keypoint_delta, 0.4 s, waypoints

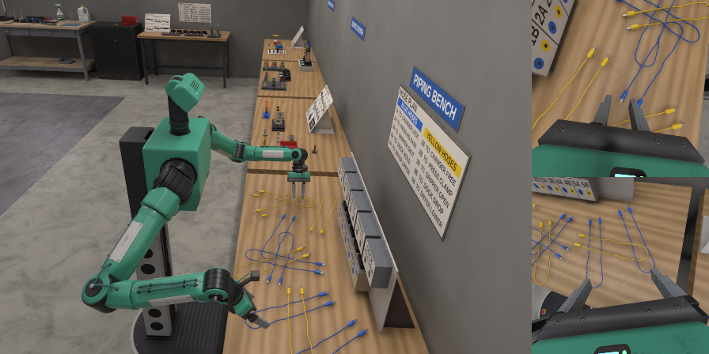R 6 968 846, 56 79 26, 43 0 -90, 110. L 202 1055 1656, 2 88 -47, -100 0 -5, 33. Base. Camera 1184, 2 50 87, 100 -3 0

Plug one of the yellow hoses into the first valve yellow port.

R500500499 L582542386465506537459506498 B500500500
